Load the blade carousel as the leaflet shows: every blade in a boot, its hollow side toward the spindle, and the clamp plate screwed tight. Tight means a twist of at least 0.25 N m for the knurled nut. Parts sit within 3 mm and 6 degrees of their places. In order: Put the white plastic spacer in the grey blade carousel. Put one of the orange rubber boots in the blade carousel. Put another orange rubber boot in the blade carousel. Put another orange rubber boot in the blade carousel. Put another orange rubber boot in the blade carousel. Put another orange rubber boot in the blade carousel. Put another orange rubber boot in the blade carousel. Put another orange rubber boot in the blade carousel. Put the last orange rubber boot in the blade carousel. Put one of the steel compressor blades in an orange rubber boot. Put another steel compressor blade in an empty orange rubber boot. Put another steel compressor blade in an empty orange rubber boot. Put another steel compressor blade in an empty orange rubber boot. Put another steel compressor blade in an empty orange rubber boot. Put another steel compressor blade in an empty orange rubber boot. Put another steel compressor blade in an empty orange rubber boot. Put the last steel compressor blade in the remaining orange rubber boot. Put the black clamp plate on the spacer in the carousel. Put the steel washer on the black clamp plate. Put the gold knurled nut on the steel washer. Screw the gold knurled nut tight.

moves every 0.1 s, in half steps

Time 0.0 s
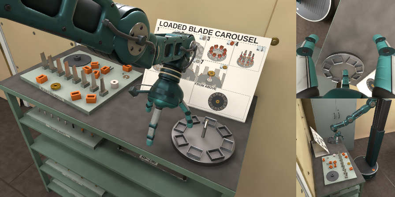C536 R515618373500600500548500588148t500416653i573542653m427542653e488536339

hold
R499500501500506500500t500506500i495497500m505497500
R499500504501516499500t500512500i490494500m510494500
R501496508504532498500i490494500m510494500
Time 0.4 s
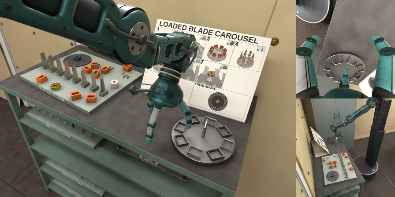C536 R515618374501600501555499584135t500424653i566538653m434538653e488535339

R502494513504548498500t500509500i491495500m509495500
R507484519504562498500t500506500i491495500m509495500
R513474525506572500500t500505500i491495500m509495500
R516464530504578501500t500505500i491495500m509495500
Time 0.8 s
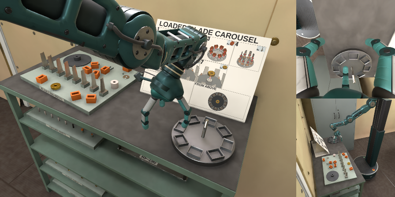C536 R517614378503600503587496548113t500433653i555532653m445532653e490536336

R521454534504578501500t500507500i491495500m509495500
R524442540506574502500t500508500i490495500m510495500
R525438538506566502500t500508500i490494500m510494500
R522444533504552501500t500508500i490494500m510494500
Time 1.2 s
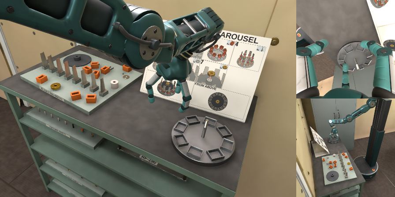C536 R522601387504600505600496498090t500442653i544526653m456526653e493535335

R516458522501536501500t500508500i490494500m510494500
R509476514501520501500t500508500i490494500m510494500
Rt500508500i489494500m511494500
Rt500511500i490494500m510494500
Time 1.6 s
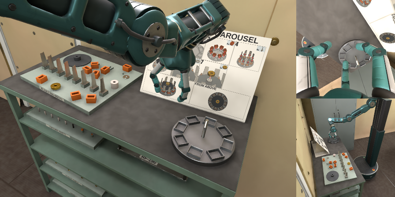C536 R523597389503600505599497485066t500451653i533519653m467519653e494534335

R501500499t500512500i495497500m505497500
Rt500512500i496498500m504498500
Rt500506499i498499499m502499499
R500500500t500507498i488493496m512493496
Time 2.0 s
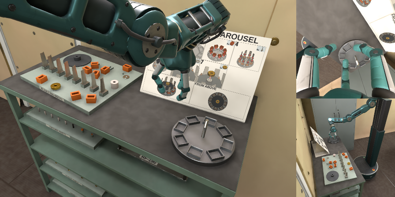C536 R523597389503600505599497485050t500464652i527516652m473516652e494534335

Rt500504500i499500500m501500500 B500500501
Rt500505499i495497498m505497498 B500500506
Rt500511497i490494496m510494496 B500500516
Rt500501500i504502501m496502501 B500500529
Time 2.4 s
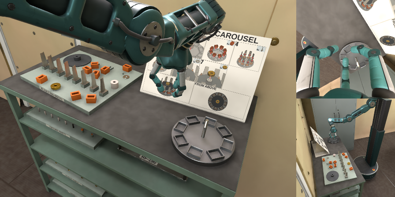C536 R520597391503600505599497488030t500473650i518511649m482511649e493534336

R497500503 B500500539
B500500549
Rt500498501 B500500557
R497500500 B500500564
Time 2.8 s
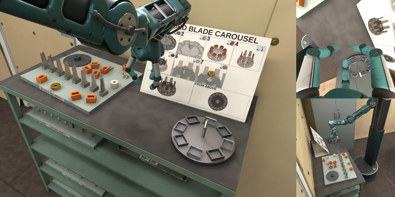C536 R499597403502600506600497504046t500469652i527516652m473516652e482534343

B500500570
B500500575
B500500578
B500500580
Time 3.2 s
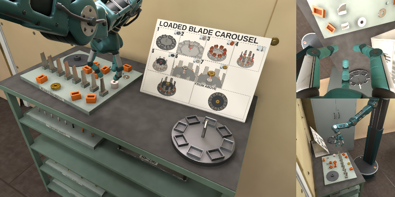C536 R465597413501600506596497526046t500469652i527516652m473516652e464534351

B500500580
B500500578
B500500574
B500500569
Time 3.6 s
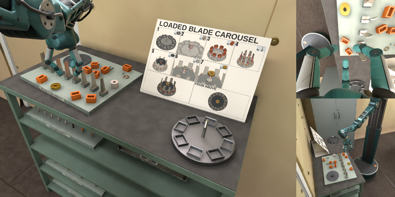C536 R430597416500600506588497548046t500469652i527516652m473516652e442534355

B500500563
B500500555
B500500547
B500500537
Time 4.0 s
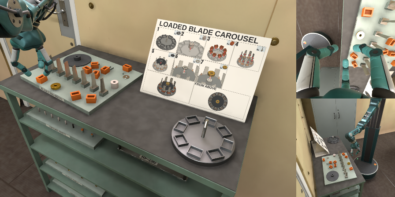C536 R406597413499600506579497561046t500469652i527516652m473516652e427534355

B500500526
R503500500 B500500514
R504500501 B502500505
B510500500
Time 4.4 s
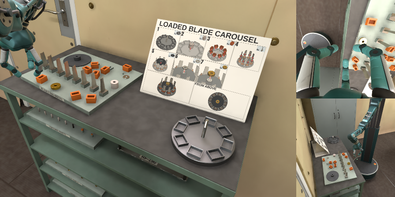C536 R401597412499600506577497564046t500469652i527516652m473516652e422534354

B523500499
B536500500
B547500500
B556500500
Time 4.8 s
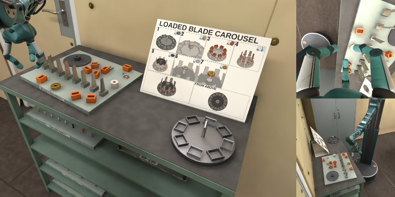C536 R397597425498600506577497564046t500469652i527516652m473516652e418534368

B561500500
B562500501
B560500501
B555500501
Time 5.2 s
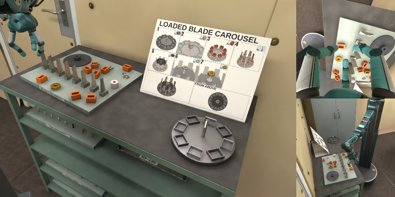C536 R386597453499600506577497564046t500469652i527516652m473516652e408534392

B548500500
B537500500
B524500500
B511500500
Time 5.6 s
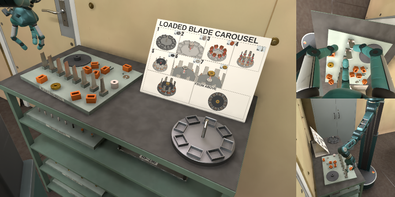C536 R381598467499600505577497564046t500469652i527516652m473516652e403534408

B502500494
B499500483
B499500469
R503502503500502500500 B500500457
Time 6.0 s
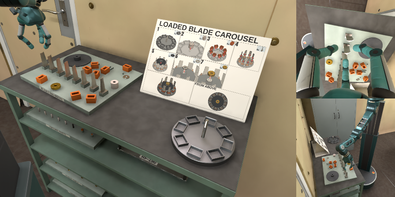C536 R391597467499600506581497559046t500469652i527516652m473516652e407534409

B500500446
R503502505 B500500437
R503498500 B500500430
B500500426
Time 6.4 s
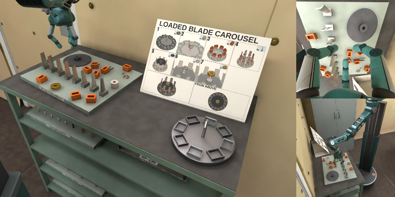C536 R421597471500600506591497542046t500469652i527516652m473516652e424534409

R501498496 B500500424
B500500424
B500500426
B500500432
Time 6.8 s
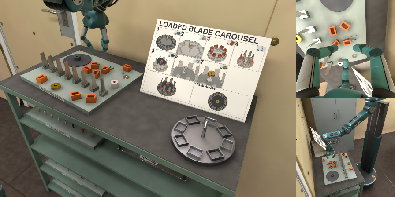C536 R455597466502600506598497520046t500469652i527516652m473516652e444534405

B500500439
B500500447
B500500458
B500500471
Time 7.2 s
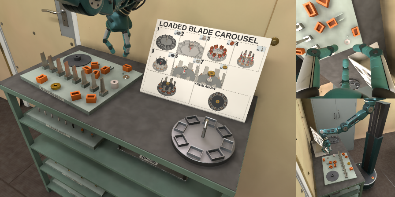C536 R476597458502600506600497506046t500469652i527516652m473516652e458534400

R497500503 B500500484
R495500503
hold
hold
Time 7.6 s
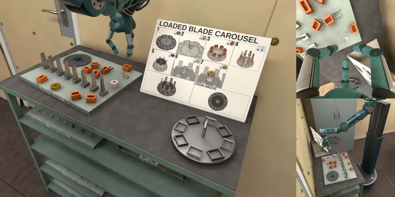C536 R478597458503600506600497504046t500469652i527516652m473516652e460534399

hold
hold
R495514485499512501500
R487530470497526503500
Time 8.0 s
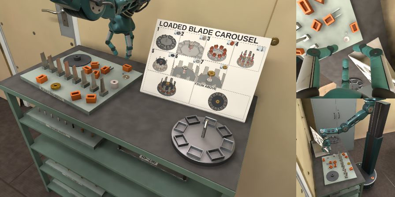C536 R477599456502600505600498498046t500469652i527516652m473516652e459536397

R479540455497534503500
R474542445497540503500
R471546439496542504500
R472546444496542504500
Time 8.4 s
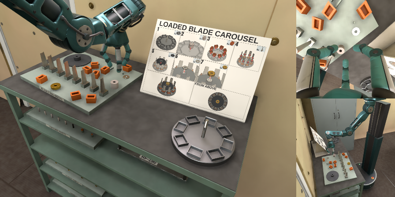C536 R471608444500600502595500469046t500469652i527516652m473516652e453553384

R480540453496538502500
R486532464497530500500
R493518481499516501500
R497508495
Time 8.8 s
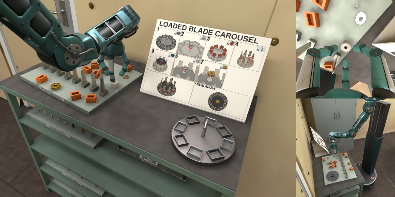C536 R469614437500600500588500452046t500469652i527516652m473516652e448560374

R500502500500500500500
hold
hold
R499508501
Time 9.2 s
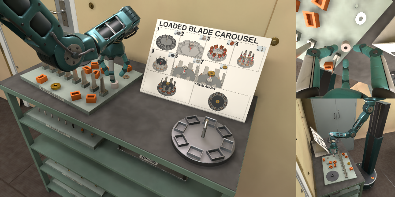C536 R469614437500600500588500452046t500469652i527516652m473516652e448561374

R499520501
R500530503
R500532503
R499528501
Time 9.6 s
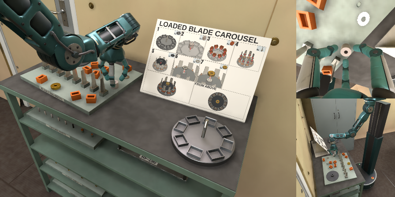C536 R469621438500600500588500452046t500469652i527516652m473516652e448560375

R500520500
R500512500
hold
R500500500
hold
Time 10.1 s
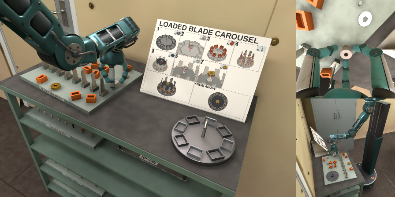C536 R469623438500600500588500452046t500469652i527516652m473516652e448560375

Rt500502500i498499500m502499500
Rt500505500i496498500m504498500
hold
Rt500505500i496498500m504498500
Rt500505500i496497500m504497500
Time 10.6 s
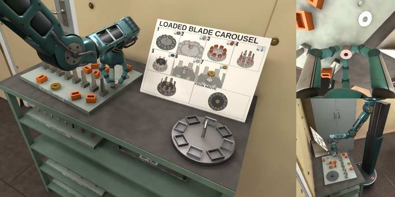C536 R469623438500600500588500452037t500474652i524514652m476514652e448560375

Ri496498500m504498500
Rt500505500i496497500m504497500
Rt500505500i496497500m504497500
Ri495497500m505497500
Rt500502499i496498498m504498498
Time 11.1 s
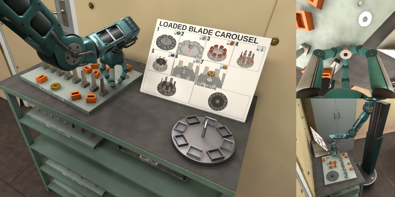C536 R469623438500600500588500452028t500479653i520511653m480511653e448560375

Rt500508496i489493494m511493494
Rt500513493i482490489m518490489
Rt500515493i481489489m519489489
R499494499
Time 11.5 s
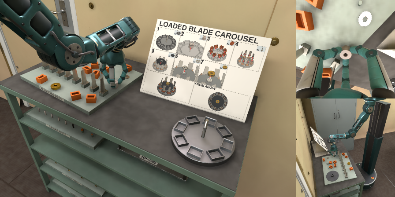C536 R469623438500600500588500452025t500480652i518510652m481511652e448560375

R499488499
R499484499
R501480499
R513476488500506500500
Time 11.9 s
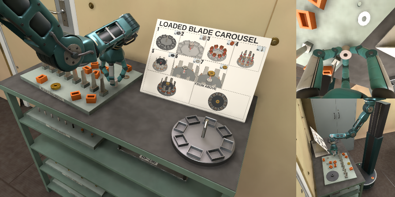C536 R469620438500600500588500452025t500480652i518510652m481511652e448561374

R530474475500510500500
R546472460500516500500
R559470451499522499500
R570472442499526499500
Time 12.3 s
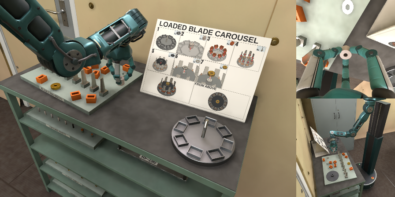C536 R478613430500600500582500442025t500480652i518510652m481511652e450562369

R577474434500530500500
R584476423500532500500
R591476415500534500500
R598478413497536500500
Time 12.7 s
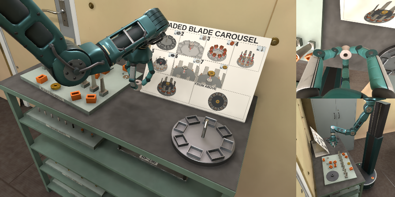C536 R496608414500600501566501425025t500480652i518510652m481511652e456563361

R602478414497538500500
R598482416499538499500
R593486416499538499500
R590486419499536499500
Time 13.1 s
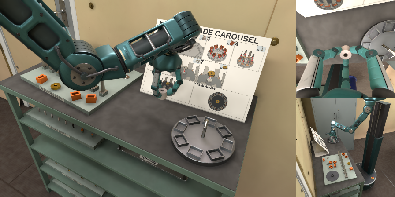C536 R517604396500600500542500409025t500480652i518510652m481511652e465560355

R589486421499536499500
R583490424499534499500
R578494430501530499500
R570496442501526499500
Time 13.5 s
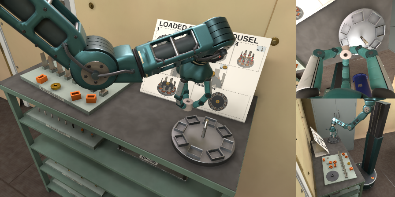C536 R536602379500600500518500402025t500480652i518510652m481511652e475555348

R561498452499524499500
R546504463499520499500
R531508474499514499500
R516506485
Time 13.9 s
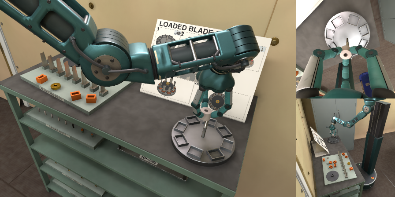C536 R546603371499600500503500400025t500480652i518510652m481511652e481550345

hold
Ri482490491
hold
R499500501
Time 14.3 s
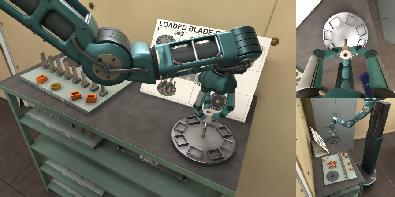C536 R547603370500600500503500400025t500480652i518510652m481511652e482549344

R500504506
R502506507501502499500
R502506507
R502510504
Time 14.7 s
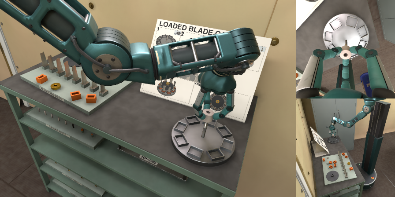C536 R547604371501600500502500400025t500480652i518510652m481511652e482549345

R500512503
R500512500
R500512500
R500500500
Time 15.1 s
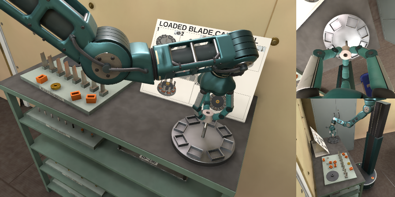C536 R547605371501600500502500400024t500480652i518510652m482511652e482549345

hold
hold
hold
hold
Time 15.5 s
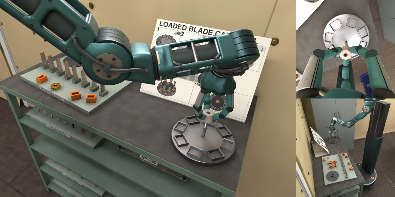C536 R547605371501600500502500400025t500480652i518510652m482511652e482549345

hold
R500492500
R500484500
R500486500
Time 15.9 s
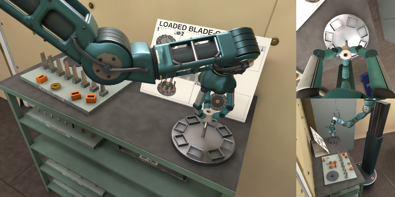C536 R547604371501600500502500400025t500480652i518510652m482511652e482549345

R500494500
hold
hold
hold
R501504499
